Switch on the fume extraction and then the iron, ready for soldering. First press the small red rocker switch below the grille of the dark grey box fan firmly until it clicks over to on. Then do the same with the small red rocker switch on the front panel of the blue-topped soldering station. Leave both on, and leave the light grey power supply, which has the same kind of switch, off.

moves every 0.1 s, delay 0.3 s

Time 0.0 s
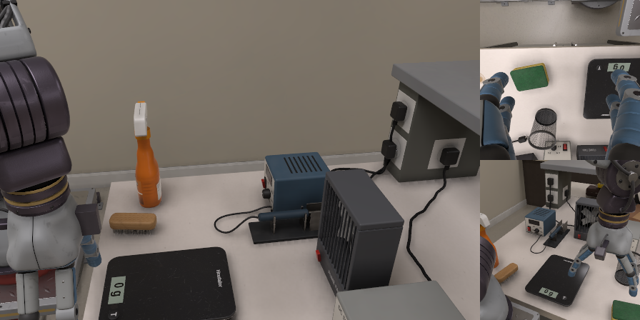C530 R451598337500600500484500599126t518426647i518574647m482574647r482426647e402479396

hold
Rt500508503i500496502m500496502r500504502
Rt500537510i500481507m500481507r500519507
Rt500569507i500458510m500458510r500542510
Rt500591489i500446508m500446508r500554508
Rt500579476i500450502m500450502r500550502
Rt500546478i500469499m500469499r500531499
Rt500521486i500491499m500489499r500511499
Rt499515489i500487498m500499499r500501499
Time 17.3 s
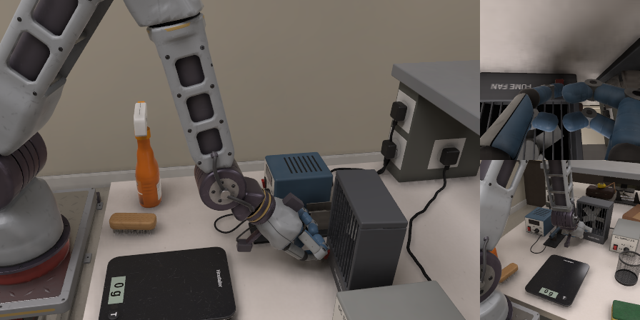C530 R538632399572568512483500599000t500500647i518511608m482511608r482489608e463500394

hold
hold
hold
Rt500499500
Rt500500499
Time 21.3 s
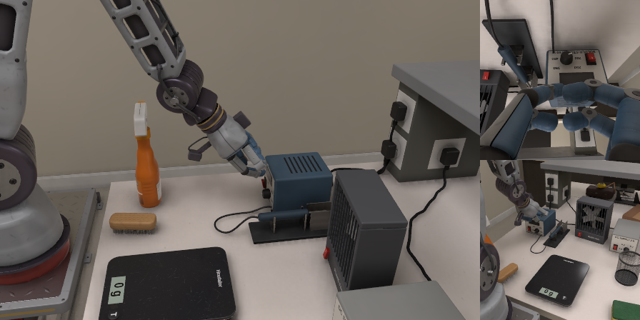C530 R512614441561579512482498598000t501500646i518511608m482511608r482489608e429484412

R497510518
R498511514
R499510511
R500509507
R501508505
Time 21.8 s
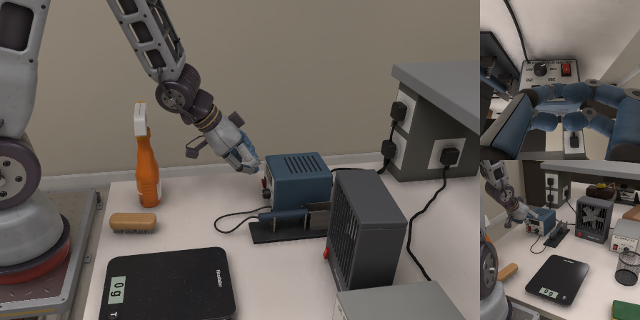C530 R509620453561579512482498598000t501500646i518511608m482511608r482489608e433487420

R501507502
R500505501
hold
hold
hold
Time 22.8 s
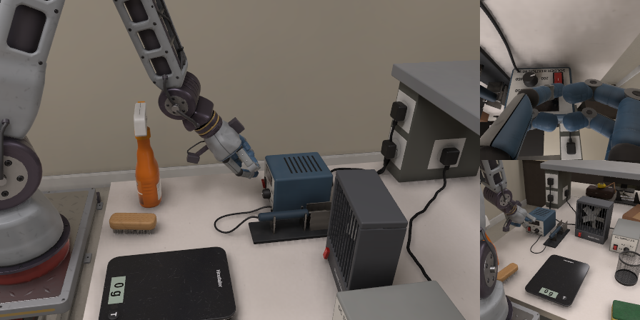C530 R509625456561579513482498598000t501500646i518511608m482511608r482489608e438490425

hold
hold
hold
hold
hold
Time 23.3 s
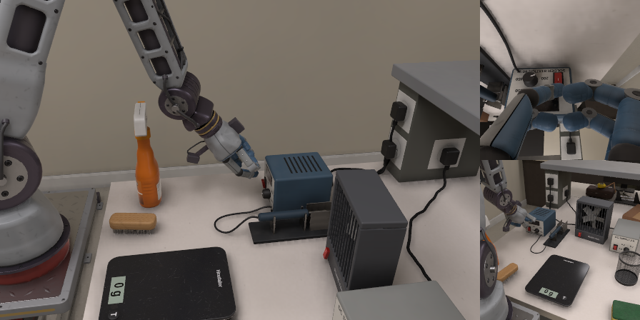C530 R509625456561579513482498598000t501500646i518511608m482511608r482489608e438490425

hold
hold
hold
hold
hold
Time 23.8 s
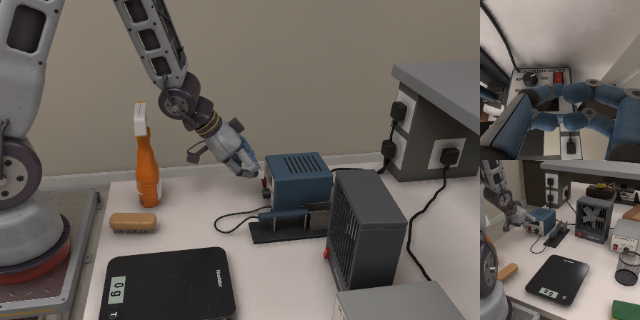C530 R509625456561579513482498598000t501500646i518511608m482511608r482489608e438490425

hold
hold
hold
hold
hold
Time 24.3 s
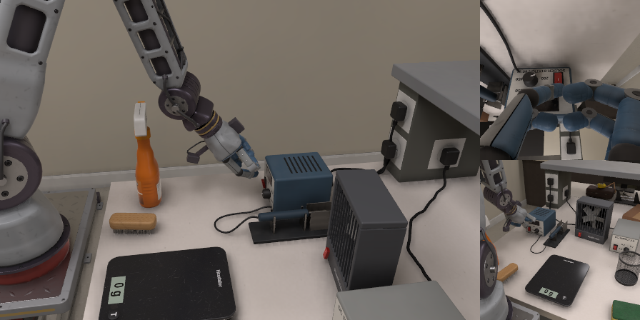C530 R509625456561579513482498598000t501500646i518511608m482511608r482489608e438490425

hold
hold
hold
hold
hold
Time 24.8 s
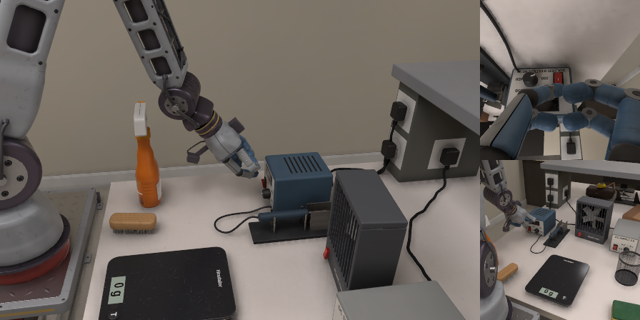C530 R509625456561579513482498598000t501500646i518511608m482511608r482489608e438490425

hold
hold
hold
hold
hold
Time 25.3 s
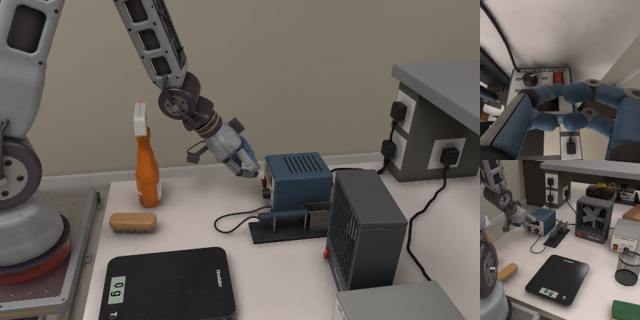C530 R509625456561579513482498598000t501500646i518511608m482511608r482489608e438490425

hold
hold
hold
hold
hold
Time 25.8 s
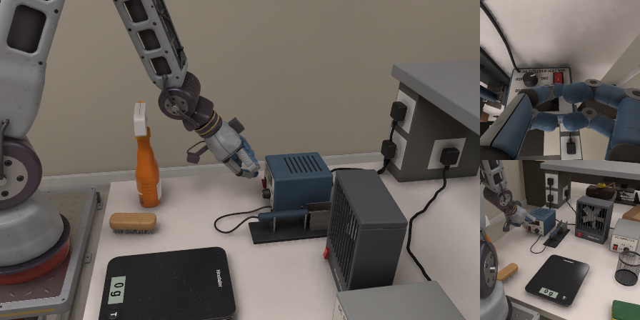C530 R509625456561579513482498598000t501500646i518511608m482511608r482489608e438490425

hold
hold
hold
hold
hold
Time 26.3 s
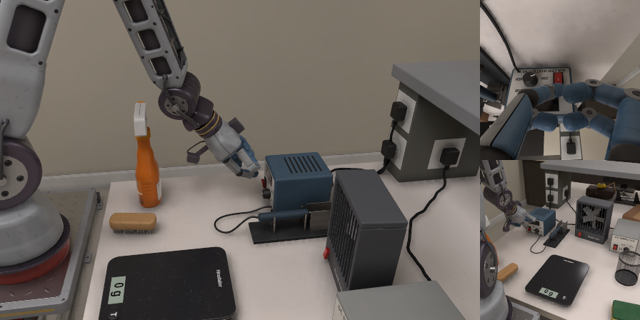C530 R509625456561579513482498598000t501500646i518511608m482511608r482489608e438490425

hold
hold
hold
hold
hold
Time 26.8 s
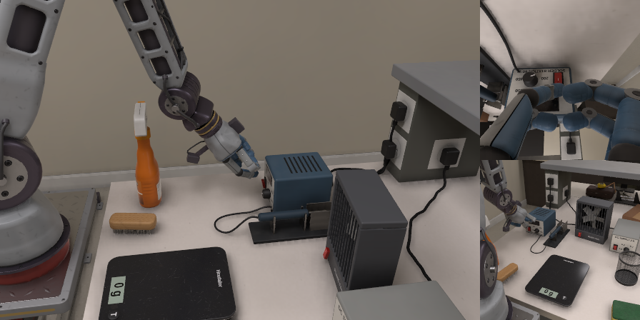C530 R509625456561579513482498598000t501500646i518511608m482511608r482489608e438490425

hold
hold
hold
hold
hold
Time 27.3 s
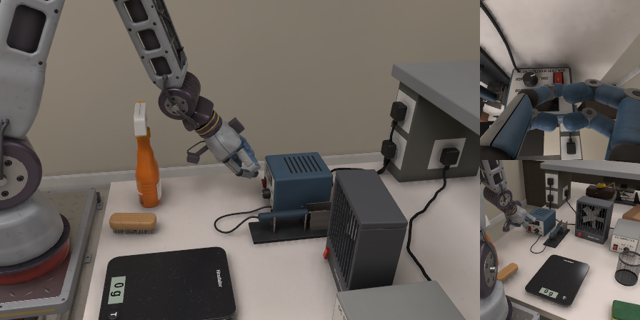C530 R509625456561579513482498598000t501500646i518511608m482511608r482489608e438490425

hold
hold
hold
hold
hold
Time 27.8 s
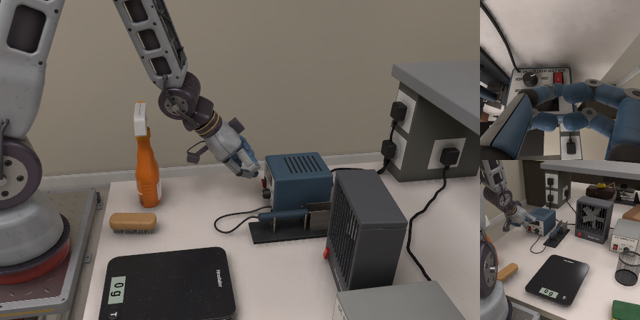C530 R509625456561579513482498598000t501500646i518511608m482511608r482489608e438490425

hold
hold
hold
hold
hold
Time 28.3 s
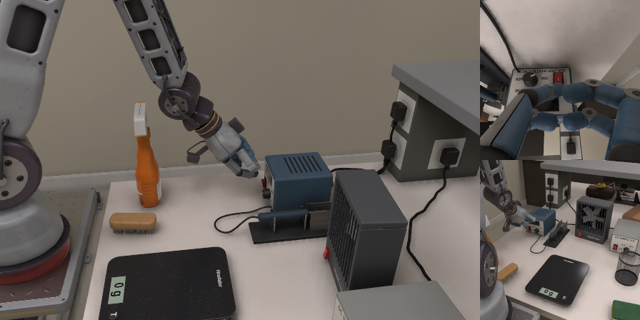C530 R509625456561579513482498598000t501500646i518511608m482511608r482489608e438490425

hold
hold
hold
hold
hold
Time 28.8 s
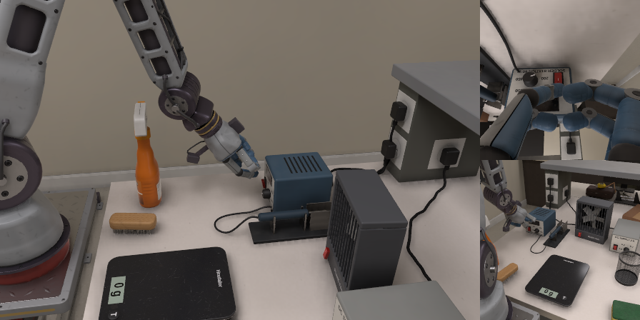C530 R509625456561579513482498598000t501500646i518511608m482511608r482489608e438490425

R500503500
R501506500
R501509500
R501510500
R501509500
